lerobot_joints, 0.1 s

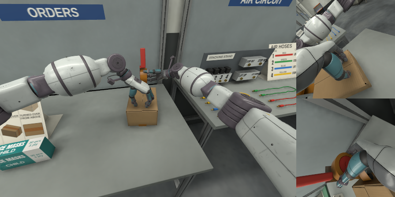R joints 104 18 -70 41 125 -48 64, 1041 18 168, -2 100 0, 66 1 -75, 107, tips 21 -10 153, 30 122 156, 6 115 155. L joints 111 40 -80 95 106 -65 -41, 729 38 145, 0 1 -100, 2 100 1, 40, tips 21 -27 153, 30 -88 155, 6 -88 154. Torso joints 384. Base. Head 0 38. Camera 238 0 566, 79 0 -61, 0 -100 0
{"right_j1.pos": 103.7, "right_j2.pos": 18.3, "right_j3.pos": -70.2, "right_j4.pos": 41.3, "right_j5.pos": 124.9, "right_j6.pos": -48.0, "right_j7.pos": 63.7, "right_grip.pos": 90, "right_thumb_x.pos": 21.1, "right_thumb_y.pos": -9.5, "right_thumb_z.pos": 153.1, "right_index_x.pos": 29.9, "right_index_y.pos": 121.6, "right_index_z.pos": 156.0, "right_middle_x.pos": 6.3, "right_middle_y.pos": 115.1, "right_middle_z.pos": 155.1, "left_j1.pos": 110.8, "left_j2.pos": 39.5, "left_j3.pos": -80.2, "left_j4.pos": 94.8, "left_j5.pos": 105.8, "left_j6.pos": -65.1, "left_j7.pos": -41.0, "left_grip.pos": 34, "left_thumb_x.pos": 21.4, "left_thumb_y.pos": -27.5, "left_thumb_z.pos": 153.3, "left_index_x.pos": 29.9, "left_index_y.pos": -87.9, "left_index_z.pos": 154.8, "left_middle_x.pos": 5.7, "left_middle_y.pos": -87.7, "left_middle_z.pos": 154.1, "t1.pos": 383.6, "forward.pos": 0.0, "left.pos": 0.0, "turn_left.pos": 0.0, "pan.pos": -0.1, "tilt.pos": 38.0}

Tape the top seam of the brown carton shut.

{"right_j1.pos": 104.4, "right_j2.pos": 18.2, "right_j3.pos": -70.4, "right_j4.pos": 40.9, "right_j5.pos": 124.9, "right_j6.pos": -49.2, "right_j7.pos": 65.0, "right_grip.pos": 78, "right_thumb_x.pos": 26.9, "right_thumb_y.pos": 21.1, "right_thumb_z.pos": 157.9, "right_index_x.pos": 27.1, "right_index_y.pos": 106.5, "right_index_z.pos": 158.3, "right_middle_x.pos": 6.9, "right_middle_y.pos": 104.4, "right_middle_z.pos": 154.7, "left_j1.pos": 110.5, "left_j2.pos": 39.4, "left_j3.pos": -80.9, "left_j4.pos": 94.8, "left_j5.pos": 104.7, "left_j6.pos": -64.7, "left_j7.pos": -41.0, "left_grip.pos": 35, "left_thumb_x.pos": 20.5, "left_thumb_y.pos": -28.9, "left_thumb_z.pos": 153.1, "left_index_x.pos": 29.8, "left_index_y.pos": -94.0, "left_index_z.pos": 156.0, "left_middle_x.pos": 5.7, "left_middle_y.pos": -87.6, "left_middle_z.pos": 154.1, "t1.pos": 383.2, "forward.pos": 0.1, "left.pos": 0.0, "turn_left.pos": 0.0, "pan.pos": 0.0, "tilt.pos": 38.0}
